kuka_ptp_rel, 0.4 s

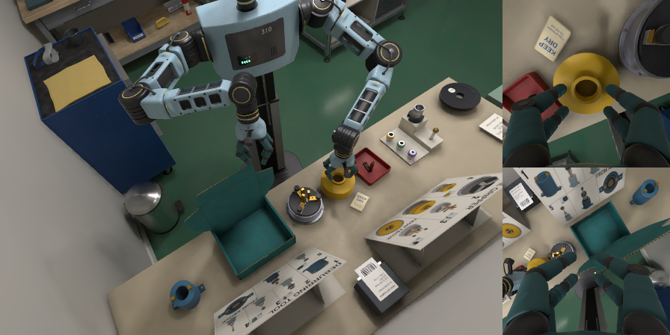R joints 97 40 -84 112 -99 95 -3, 482 -124 398, 30 -6 -95, -27 -96 -2, 25, tips 18 -21 131, 19 21 131, -19 20 131, -19 -20 131. L joints 58 40 -85 91 -115 75 -51, 464 176 105, 0 0 -100, -24 -97 0, 53, tips 19 35 131, 19 -35 131, -19 -34 131, -19 35 131. Torso joints 905. Base. Camera 997 -176 1138, -55 3 -84, 27 95 -15

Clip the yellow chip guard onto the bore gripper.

R: PTP_REL {A1 0.71, A2 10.18, A3 1.91, A4 3.74, A5 -0.64, A6 -2.69, A7 -14.77}
R: GRIP(24.8)
L: PTP_REL {A1 -2.04, A2 -2.14, A3 -0.94, A4 -4.49, A5 -1.20, A6 -3.16, A7 -1.27}
L: GRIP(53.6)
